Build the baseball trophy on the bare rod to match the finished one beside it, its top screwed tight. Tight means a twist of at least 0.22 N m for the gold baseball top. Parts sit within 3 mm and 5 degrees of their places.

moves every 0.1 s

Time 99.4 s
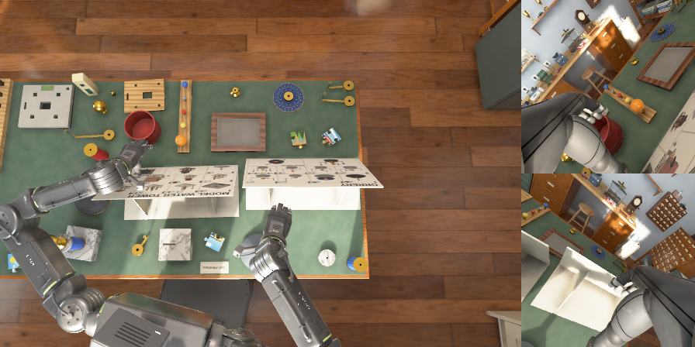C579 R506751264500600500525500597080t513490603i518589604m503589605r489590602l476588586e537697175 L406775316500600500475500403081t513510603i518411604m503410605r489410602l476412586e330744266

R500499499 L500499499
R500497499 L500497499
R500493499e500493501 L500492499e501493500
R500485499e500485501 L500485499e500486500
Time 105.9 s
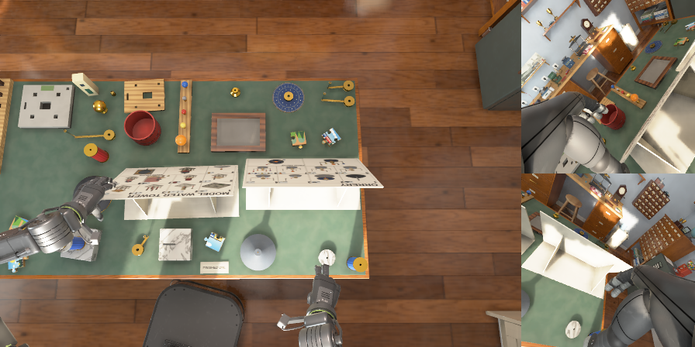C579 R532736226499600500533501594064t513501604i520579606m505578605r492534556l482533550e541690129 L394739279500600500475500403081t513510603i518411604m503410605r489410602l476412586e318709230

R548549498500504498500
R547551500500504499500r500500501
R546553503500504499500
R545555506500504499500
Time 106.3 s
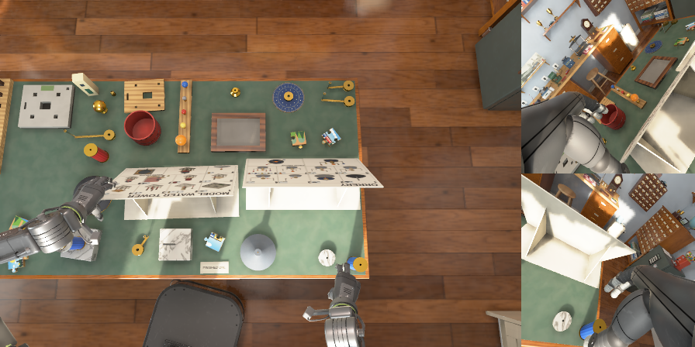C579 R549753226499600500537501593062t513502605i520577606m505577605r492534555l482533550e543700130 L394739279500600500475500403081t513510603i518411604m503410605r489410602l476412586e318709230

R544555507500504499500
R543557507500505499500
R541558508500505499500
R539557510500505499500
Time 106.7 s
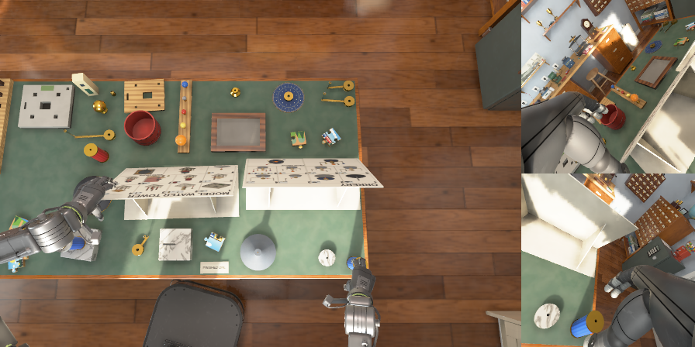C579 R566774230499600500542501591062t513502604i520577606m505577605r492534556l482533550e545727134 L394739279500600500475500403081t513510603i518411604m503410605r489410602l476412586e318709230

R537556513500504498500
R532549512500504498500
R526540509
R517526505
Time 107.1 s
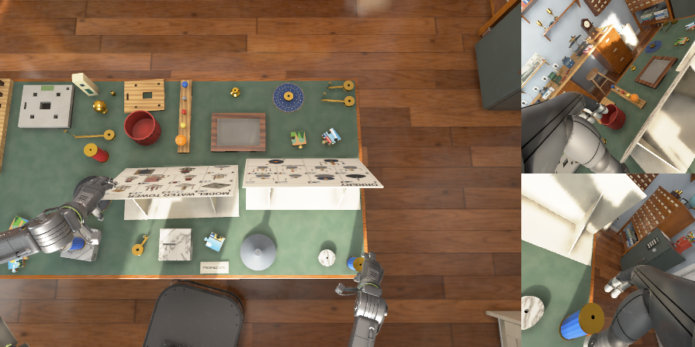C579 R578792234499600499546501589062t513502604i520577606m505577605r492534556l482533550e541743143 L394739280500600500475500403081t513510603i518411604m503410605r489410602l476412586e318709230

hold
hold
hold
hold
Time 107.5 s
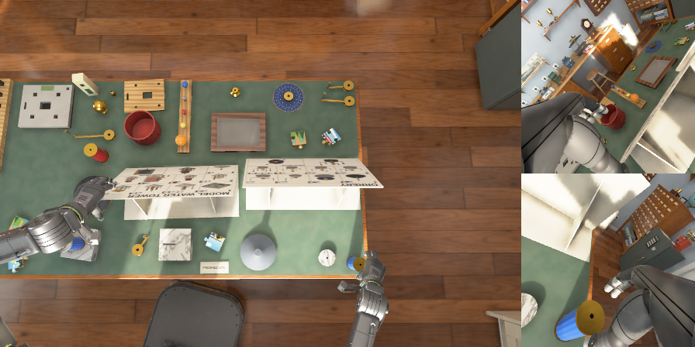C579 R580795234500600500546500589062t513502604i520577606m505577605r492534556l482533550e540745145 L394739279500600500475500403081t513510603i518411604m503410605r489410602l476412586e318709230

hold
hold
R499499499
R499498498
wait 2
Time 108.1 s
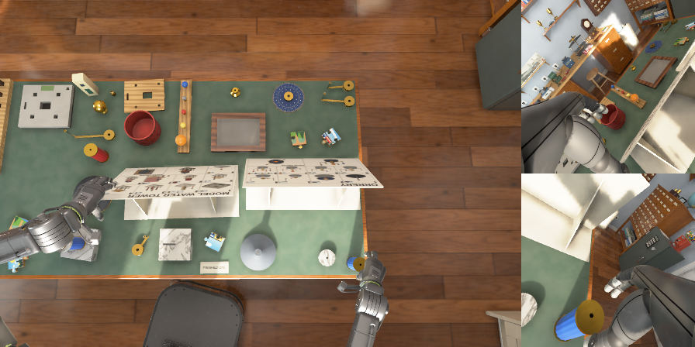C579 R580795234500600500546500589062t513502604i520577606m505577605r492534556l482533550e540745145 L394739279500600500475500403081t513510603i518411604m503410605r489410602l476412586e318709230

R499498499
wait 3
R499504500
R498510500500501500500
R498516500
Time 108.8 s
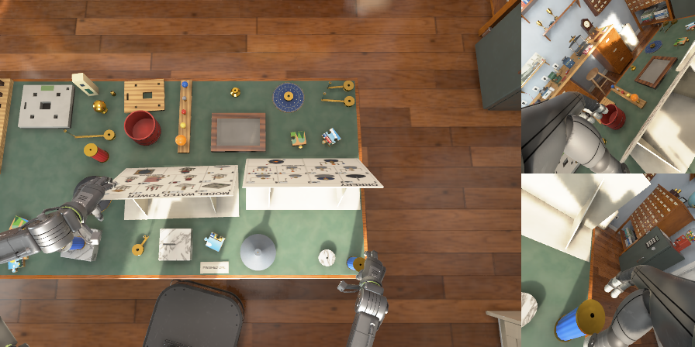C579 R580796234500600500547500588062t513502604i520577606m505577605r492534556l482533550e540746145 L394739279500600500475500403081t513510603i518411604m503410605r489410602l476412586e318709230

R498519500
R499520500
R499518500
R500513499
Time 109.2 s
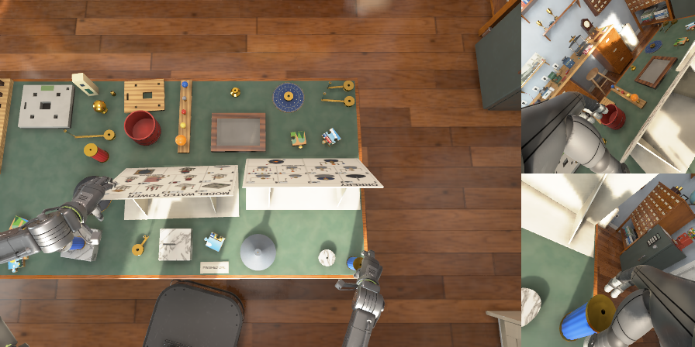C579 R580802235500600499547501588062t513502604i520577606m505577605r492534556l482533550e538749147 L394739279500600500475500403081t513510603i518411604m503410605r489410602l476412586e318709230

R500508499t500503500i500498500m500497500
R500504499t500505500i500496500m500495500
Rt500505500i500496500m500495500
Rt500505500i500496500m500495500
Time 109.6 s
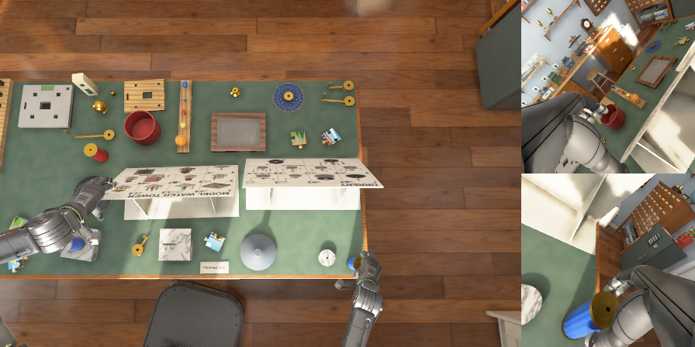C579 R580806235500600499547500588056t513505604i520574605m505573605r492534556l482533550e538750147 L394739279500600500475500403081t513510603i518411604m503410605r489410602l476412586e318709230

Rt500505500i500496500m500495500
Rt500505500i500496500m500495500
Rt500504500i500496500m500495500
Rt500504500i500495500m500495500
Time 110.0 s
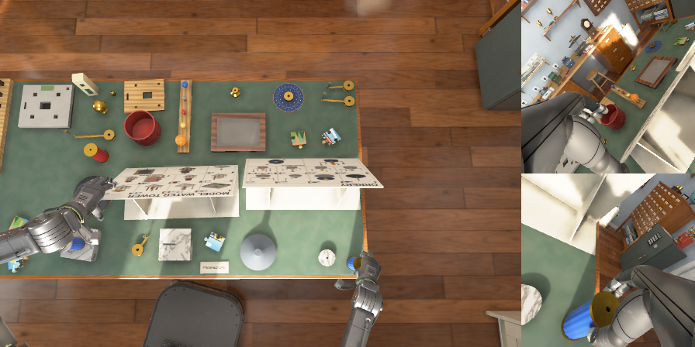C579 R580806235500600499547500588045t513511604i520570605m505567605r492534556l482533550e538750147 L394739279500600500475500403081t513510603i518411604m503410605r489410602l476412586e318709230

Rt500504500i500495500m500495500
Rt500504500i500495500m500495500
Rt500499500i500495500m500500499
Ri500495500
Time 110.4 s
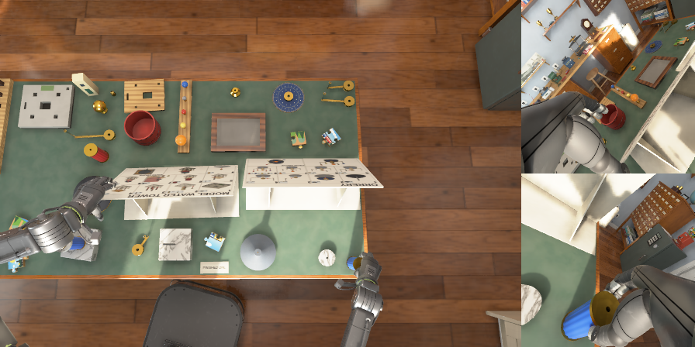C579 R580806235500600500547500588039t513512605i520564606m505564606r492534556l482533550e538750147 L394739279500600500475500403081t513510603i518411604m503410605r489410602l476412586e318709230

Rt500510499i500496499m500495499r500500499l500500499
Rt501522496i499493498m500490498r500500497l500500498
Rt501518497i499495499m500492499
R499497499t501519496i499491498m500490497l501500498
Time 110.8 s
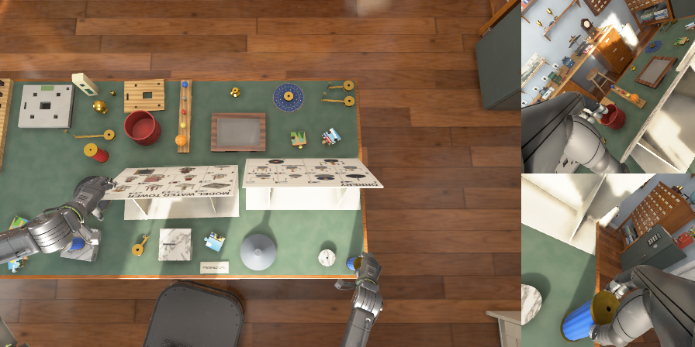C579 R580806235500600500547500588036t513515604i520563605m505563605r492534553l482533548e538750147 L394739279500600500475500403081t513510603i518411604m503410605r489410602l476412586e318709230

R499494499r500500498l501500498
R499486499r500500498
R498476498r500500498l500500498
R491463499500498500500
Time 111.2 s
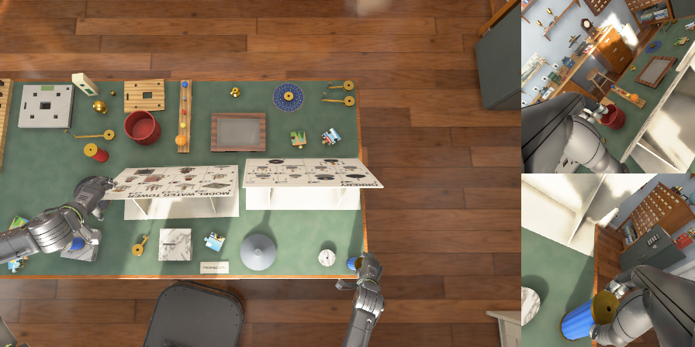C579 R580803235500600500547500588035t513515604i520563605m505563605r492534552l483533546e538748146 L394739280500600500475500403081t513510603i518411604m503410605r489410602l476412586e318709230

R480452500500493500500t502519496i499490498m500489497r500500498l500500498
R471444502500489500500t502522495i499489498m500488496r500500498
R465441503500487500500t502524494i498488498m500487496r500500498l500501498
R460442503500486501500t502525493i498487497m499486495r500501498
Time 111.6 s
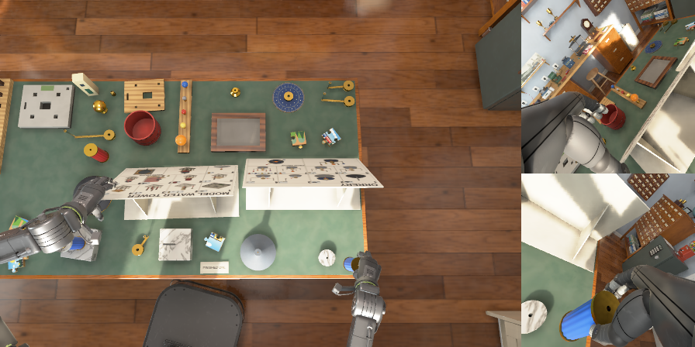C579 R574787235501600500540500592035t513515604i521563605m505563605r492534549l482533544e542740142 L394739279499600500475500403081t513510603i518411604m503410605r489410602l476412586e318709230

R456444503500486501500
R452449503500486501500l500501499
R449454504500486501500
R445460505500486501500
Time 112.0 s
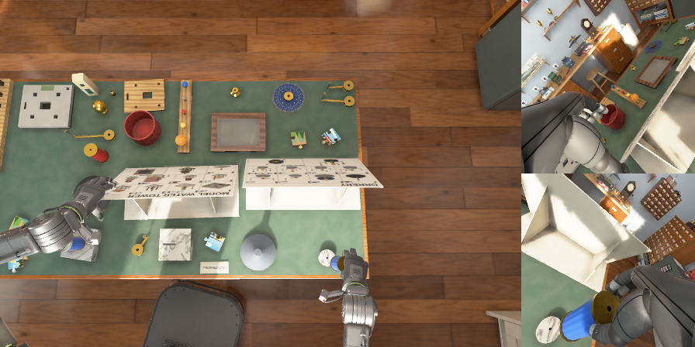C579 R557767237501600500523500597034t513515604i520563605m504562605r492534548l482535543e544734140 L394739279499600500475500403081t513510603i518411604m503410605r489410602l476412586e318709230

R441467505500486501500r499501499
R437473506500486501500e502495512
R434478507500487500500e502493517
R432482507500487501500e502491520
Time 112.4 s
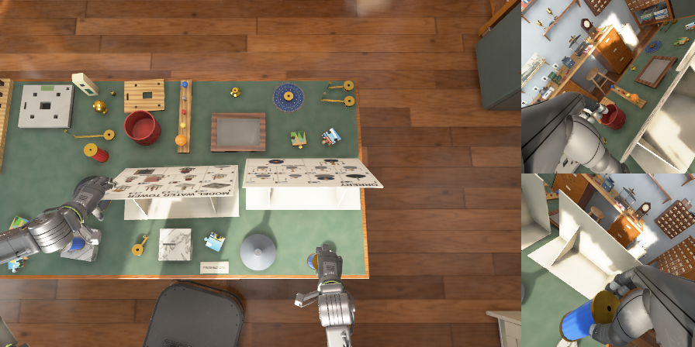C579 R537758239501600500508500600034t513515604i520563605m504562605r491535547l482535543e544732144 L394739279499600500475500403081t513510603i518411604m503410605r489410602l476412586e318709230

R431485506500486501500e501493523
R431486506500486501500e500494527
R431487507500486501500e499494531
R431487508500486501500e497493537
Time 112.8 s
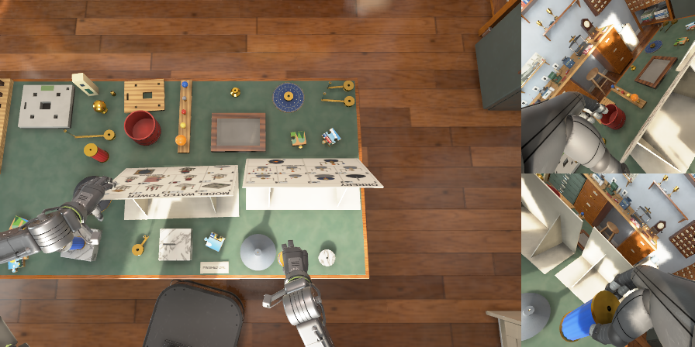C579 R514753242501600500492500600034t513515604i520563605m504562605r491535547l482535543e544730152 L394739279499600500475500403081t513510603i518411604m503410605r489410602l476412586e318709230

R431488508500486501500e495492540
R431488507500486501500e493487543
R430488506500486501500e490484546
R430488506500486500500e489480546
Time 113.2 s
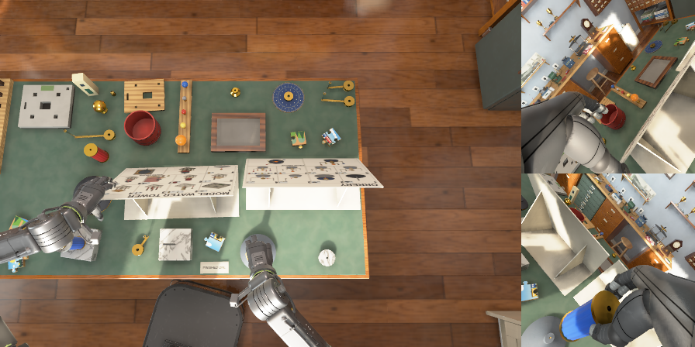C579 R494750244501600499478501598034t513515604i520563605m504562605r491535547l482535543e542726166 L394739280499600500475500403081t513510603i518411604m503410605r489410602l476412586e318709230

R430488507501486500500e485476548
R431489508501486500500e482470548
R432490507500486501500e478470548
R433490507500486501500e473473547
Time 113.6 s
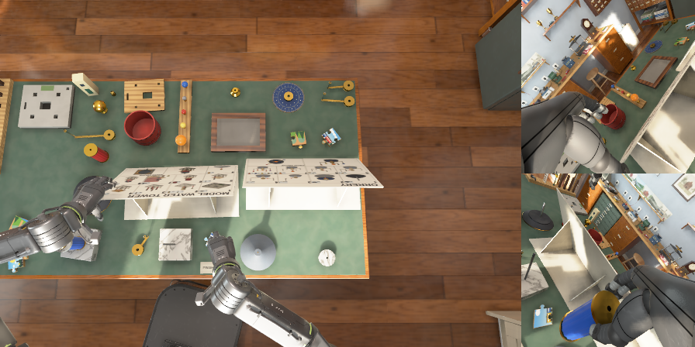C579 R468746247501600500461501592034t513515604i520563605m504562605r491535547l482535543e537717182 L394739280500600500475500403081t513510603i518411604m503410605r489410602l476412586e318709230

R432489507500486501500e468474547
R431491506501487500500e463479547
R430495506501487500500e458484546
R431501504501487500500
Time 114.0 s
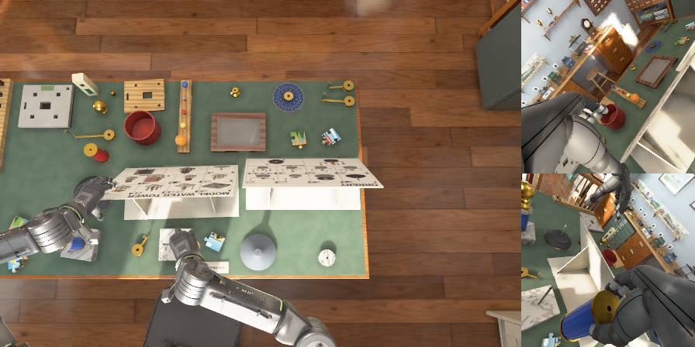C579 R445743249501600500447501585034t513515604i520563605m504562605r491535547l482535543e525709198 L394739280500600500475500403081t513510603i518411604m503410605r489410602l476412586e318709230

R434509502500486501500
R444515500500487501500
R459519499500490501500
R475518499501494501500
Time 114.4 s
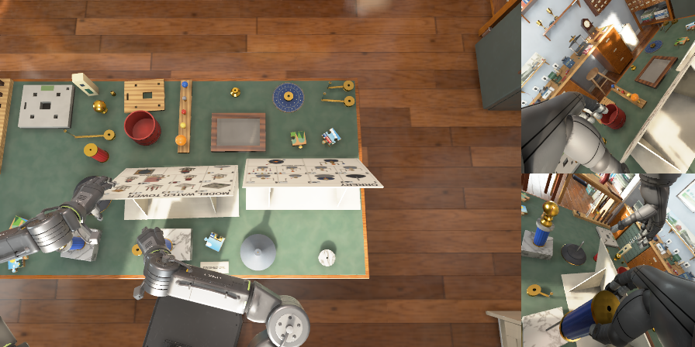C579 R427747250501600499436501577034t513515604i520563605m504562605r491535547l482535543e512711209 L394739280500600500475500403081t513510603i518411604m503410605r489410602l476412586e318709230

R488515499501497501500
R496510498
hold
hold
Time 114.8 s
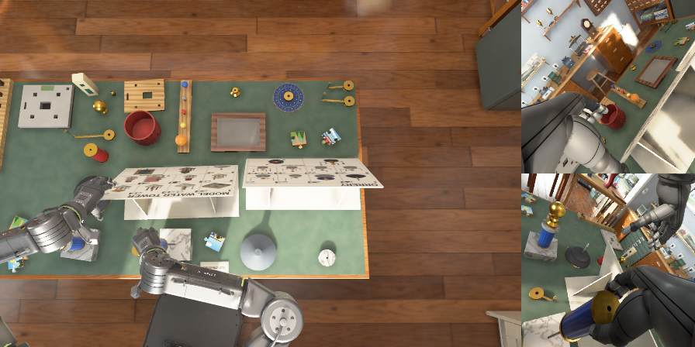C579 R422752250501600500433501575034t513515604i520563605m504562605r491535547l482535543e510713210 L394739280500600500475500403081t513510603i518411604m503410605r489410602l476412586e318709230

hold
hold
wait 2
R502500498
hold
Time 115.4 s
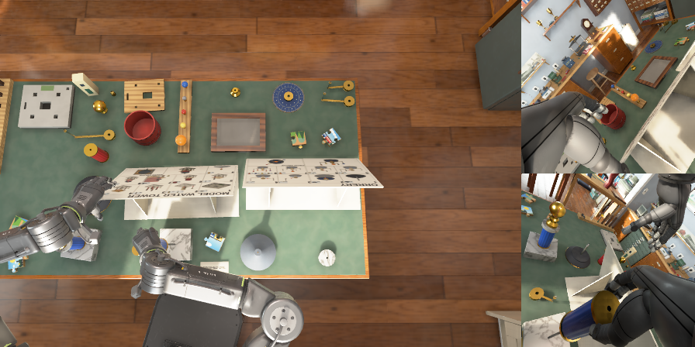C579 R422752250500600500433500574034t513515604i520563605m504562605r491535547l482535543e510713210 L394739280500600500475500403081t513510603i518411604m503410605r489410602l476412586e318709230

hold
hold
R502507498503500500500
R502515498505500501500
R502515499505500501500
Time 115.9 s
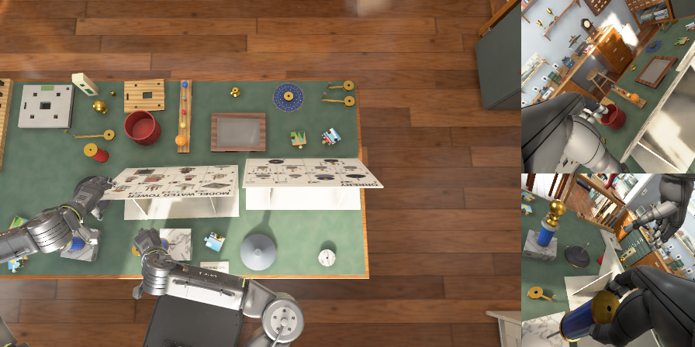C579 R422754250500600502433498574034t513515604i520563605m504562605r491535547l482535543e511715210 L394739280500600500475500403081t513510603i518411604m503410605r489410602l476412586e318709230

R502509499
R501504499
hold
hold
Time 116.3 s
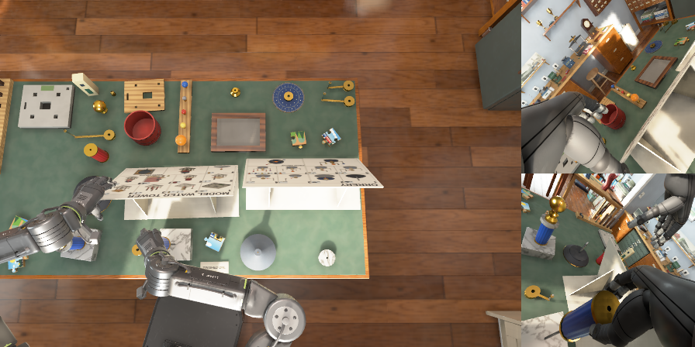C579 R423757250500600505433496574034t513516604i520563605m504562605r491535547l482535543e511717209 L394739280500600500475500403081t513510603i518411604m503410605r489410602l476412586e318709230

hold
hold
R501501499
R501502499
R500504499
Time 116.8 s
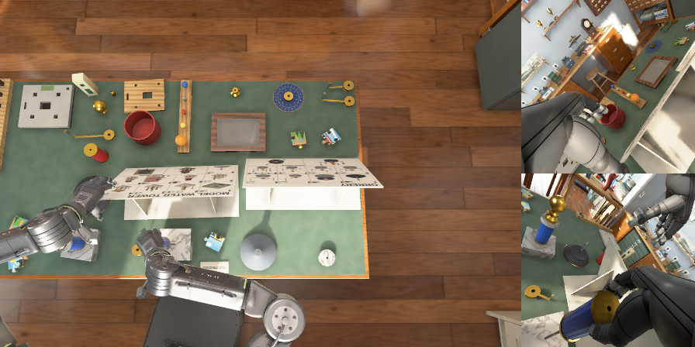C579 R423758250500600505433496574034t513516604i520563605m504562605r491535547l482535543e511717209 L394739280500600500475500403081t513510603i518411604m503410605r489410602l476412586e318709230

R500504499
R500504499t501524493i498486497m501486495r500501500
R500504499
R501504499
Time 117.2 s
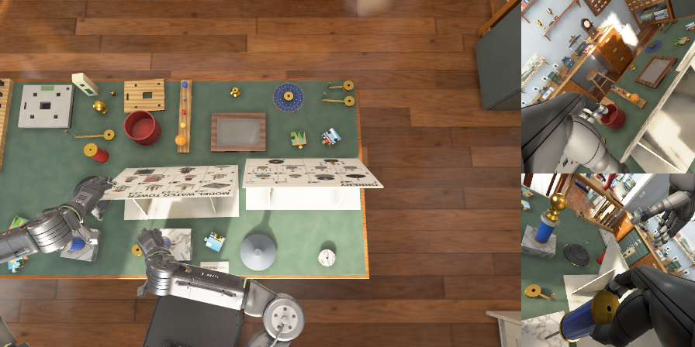C579 R422760251500600505433496574034t513515604i520562605m505562605r491536547l482535543e511718209 L394739280500600500475500403081t513510603i518411604m503410605r489410602l476412586e318709230

R501503499
R501503498
R501503498
hold
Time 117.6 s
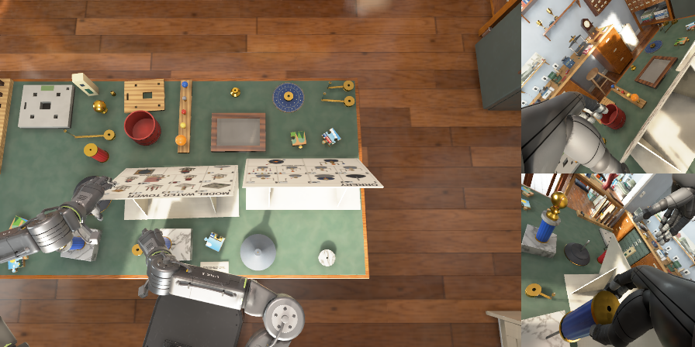C579 R423761251500600505433496574034t512515604i520562605m505562605r491536547l482535543e511719209 L394739280500600500475500403081t513510603i518411604m503410605r489410602l476412586e318709230

hold
hold
R500508499
R500517499e499506500
R500530499
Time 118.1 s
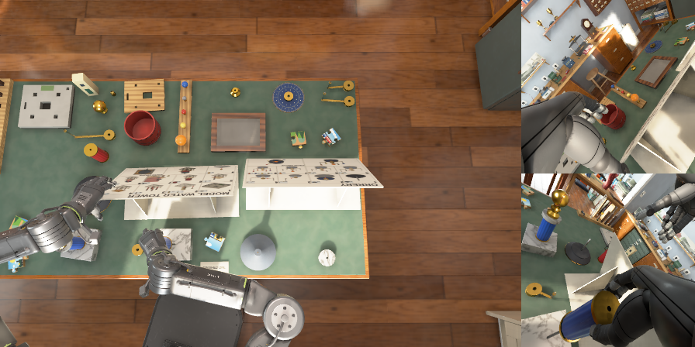C579 R422762251500600505433496574034t512515604i520562605m505562605r491536547l482535543e511721209 L394739280500600500475500403081t513510603i518411604m503410605r489410602l476412586e318709230

R500540499
R500547498
R500550497
R501549498500500500500t503525494i497487497
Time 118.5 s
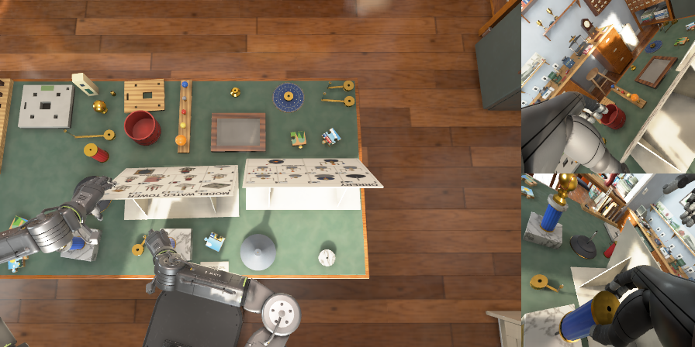C579 R422778251500600505433496574034t512515604i520562605m505562605r491536547l482535543e510729208 L394739280500600500475500403081t513510603i518411604m503410605r489410602l476412586e318709230

R501546498
R501537499
R501529498
R501520498
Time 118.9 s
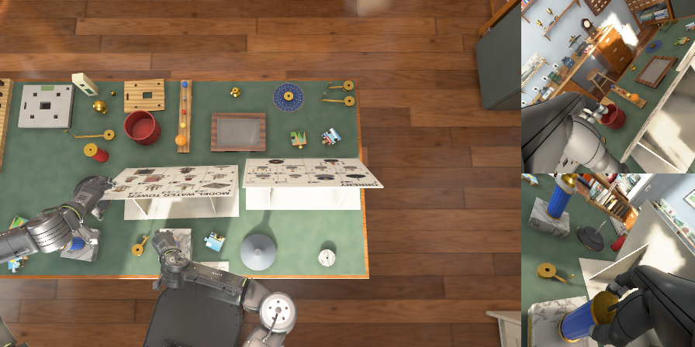C579 R422791251500600504433497574035t513515604i519562605m505562605r491536547l482535543e509737206 L394739280500600500475500403081t513510603i518411604m503410605r489410602l476412586e318709230

R501513499e498504500
Re498500501
hold
hold
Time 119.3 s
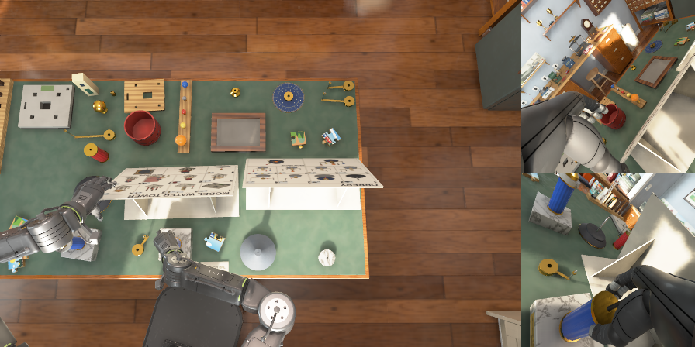C579 R423796251500600504433497574035t513515604i519562605m505562605r491536547l482535543e509739206 L394739280500600500475500403081t513510603i518411604m503410605r489410602l476412586e318709230

hold
Rt501520496i499491498m500490497
R500499498500499500500t500507499i500497499m500496499
Rt500499500i500501500m500501500
Rt500499500i500501500m500501500
R501499499t500498500i499502500m500502500
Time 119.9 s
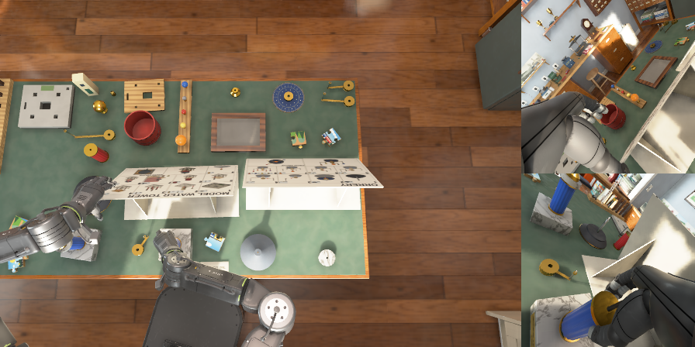C579 R422796251500600504433497574039t513512604i519564605m504564605r491536547l482535543e509738206 L394739280500600500475500403081t513510603i518411604m503410605r489410602l476412586e318709230

Rt500498500i499502500m500502500
Rt500495500i500506500m500506500r500499501l500500501
Rt500491500i501511500m501511500r500500503l501498502
Rt500490500i501510500m501511500r500499503l500499503
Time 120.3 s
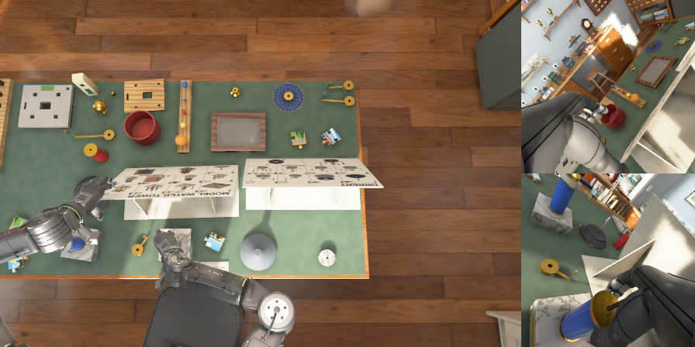C579 R423796251500600504433497574046t513509604i519568605m504568605r491535548l482535543e509738206 L394739280500600500475500403081t513510603i518411604m503410605r489410602l476412586e318709230

Rt500493500r500499506l501498504
Rt500497500l500499505
R500489498r500499504
R501475498r500500502
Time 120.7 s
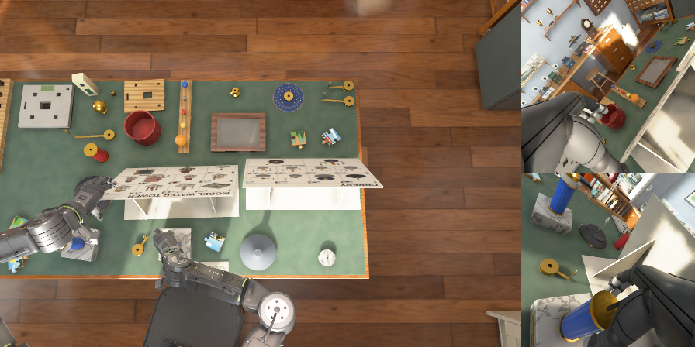C579 R423796251500600504433497574063t513501604i519576605m505577605r491534554l482532548e509738206 L394739280500600500475500403081t513510603i518411604m503410605r489410602l476412586e318709230

R501457499
R502444499r500500501
R514444499
R531453498499501500500e527467488
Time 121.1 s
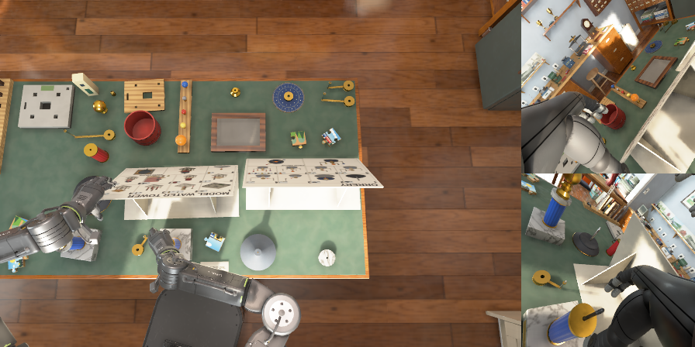C579 R423781251500600505433496574063t513501604i519576605m505577605r492534555l482532550e511729207 L394739280500600500475500403081t513510603i518411604m503410605r489410602l476412586e318709230

R550468497499502500500e538474475
R561479496i500502500m500501500e544479465
R568488495499502500500t500496500i500505500m500505500
R571493495499502500500
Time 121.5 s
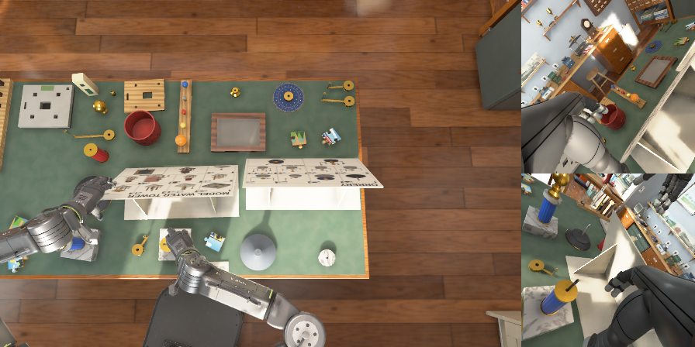C579 R442770250500600504434497575066t513500605i519579605m505578605r492534555l482532550e525722197 L394739280500600500475500403081t513510603i518411604m503410605r489410602l476412586e318709230

R572496495499503500500
R572498494
R571501493499502500500
R570504492499502499500
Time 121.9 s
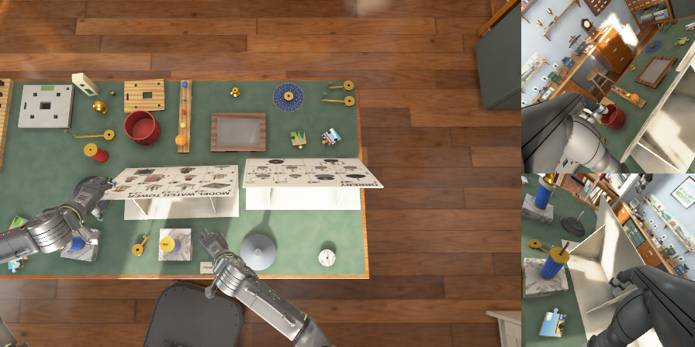C579 R466769249499600503436497577072t513497604i519581605m505582605r492534555l482532550e538720180 L394739280500600500475500403081t513510603i518411604m503410605r489410602l476412586e318709230

R570506491499503499500
R570508491e515498457
R569510491499503500500e512498460
R568513491e509497465
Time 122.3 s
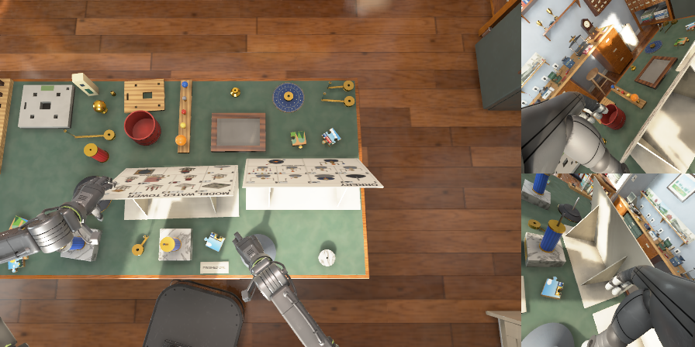C579 R490772246500600503438498579072t513497604i519581605m505582605r492534555l482532550e544719164 L394739279500600500475500403081t513510603i518411604m503410605r489410602l476412586e318709230

R567515491499502500500
R567517491499502499500
R566521491499503499500
R564525491
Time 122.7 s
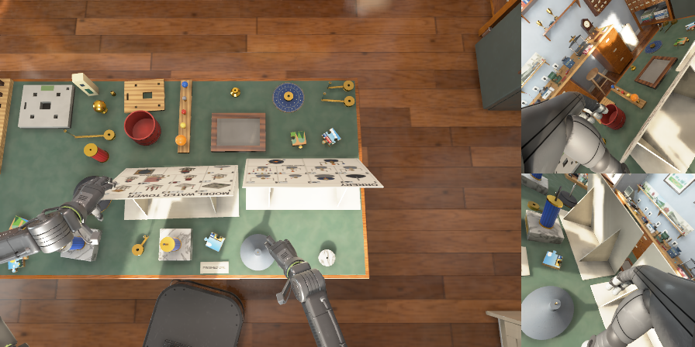C579 R513778244499600501440499580072t513497604i519581605m505582605r492534555l482532550e545720155 L394739279500600500475500403081t513510603i518411604m503410605r489410602l476412586e318709230

R561530491500502499500
R559535492500502499500
R556539493500503499500
R554542493
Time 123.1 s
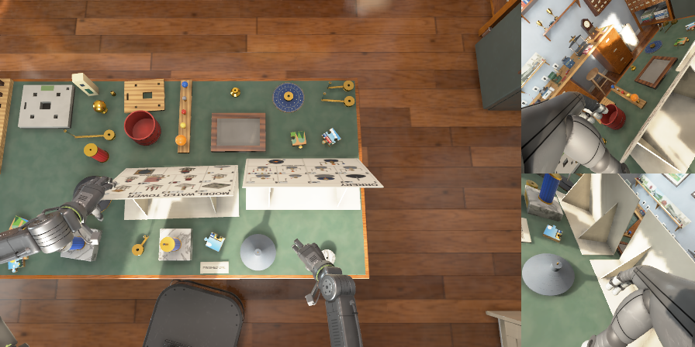C579 R534789241499600501443499582072t513497604i519581605m505582605r492534555l482532550e545723153 L394739279500600500475500403081t513510603i518411604m503410605r489410602l476412586e318709230

R551545494499502499500
R550548494499502499500
R542544495499502499500
R533535495500502499500e492519521
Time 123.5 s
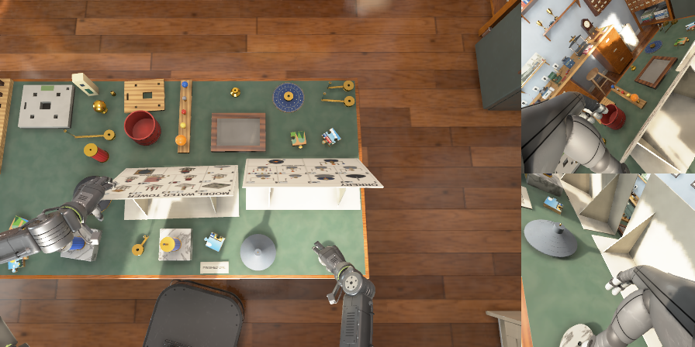C579 R551805240499600500445500583072t513497604i519581605m505582605r492534555l482532550e543731158 L394739279500600500475500403081t513510603i518411604m503410605r489410602l476412586e318709230

R521522496
R510511498
hold
hold
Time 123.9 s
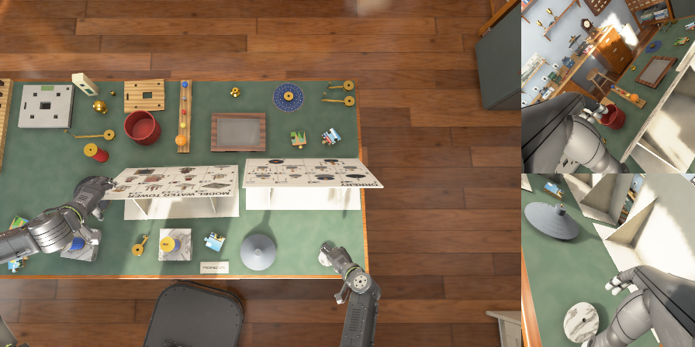C579 R557811239499600500445500584072t513497604i519581605m505582605r492534555l482532550e542734162 L394739279500600500475500403081t513510603i518411604m503410605r489410602l476412586e318709230

hold
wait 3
R498498500
hold
hold
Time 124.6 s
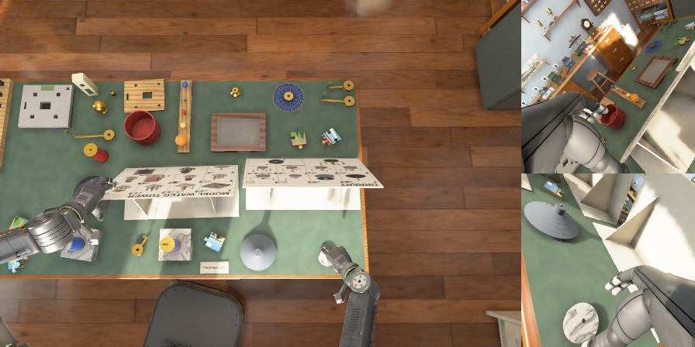C579 R557811239500600500445500584072t513497604i519581605m505582605r492534555l482532550e542734162 L394739279500600500475500403081t513510603i518411604m503410605r489410602l476412586e318709230

hold
R499506499
R500513499
R500522499
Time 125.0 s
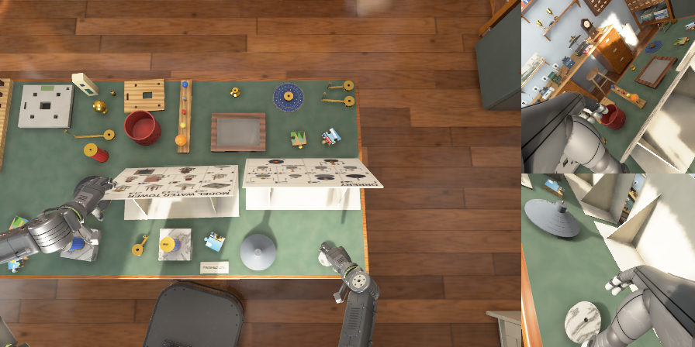C579 R557813239500600500445500584072t513497604i519581605m505582605r492534555l482532550e541735163 L394739279500600500475500403081t513510603i518411604m503410605r489410602l476412586e318709230

R500527499500501499500
R499528499
R499526499
R499519499
